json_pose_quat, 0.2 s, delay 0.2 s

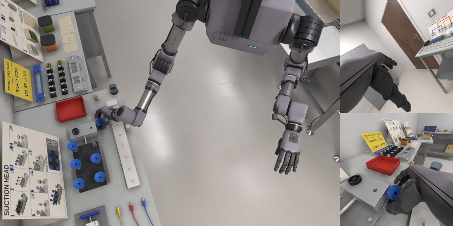R 407 -568 35, 41 -40 -82, -70 -72 0, 60, tips 15 10 124, 24 84 125, 5 84 125, -11 40 67, -27 38 60. L 399 300 221, 50 0 -87, -87 0 -50, 96, tips 15 12 123, 26 -105 124, 5 -106 125, -16 -106 122, -40 -102 103. Base. Camera 929 -8 1306, -48 -16 -87, -33 94 1
{"right": {"position": [0.407, -0.568, 0.035], "rotation": [0.112, 0.885, -0.359, 0.275], "gripper": 0.060, "thumb": [0.015, 0.010, 0.124], "index": [0.024, 0.084, 0.125], "middle": [0.005, 0.084, 0.125], "ring": [-0.011, 0.040, 0.067], "little": [-0.027, 0.038, 0.060]}, "left": {"position": [0.399, 0.300, 0.221], "rotation": [0.183, -0.683, 0.682, -0.185], "gripper": 0.096, "thumb": [0.015, 0.012, 0.123], "index": [0.026, -0.105, 0.124], "middle": [0.005, -0.106, 0.125], "ring": [-0.016, -0.106, 0.122], "little": [-0.040, -0.102, 0.103]}, "base": [0.000, 0.000, 0.000]}

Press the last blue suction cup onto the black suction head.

{"right": {"gripper": 0.050, "thumb": [0.015, 0.015, 0.124], "index": [0.024, 0.079, 0.125], "middle": [0.005, 0.079, 0.125], "little": [-0.027, 0.037, 0.059]}}
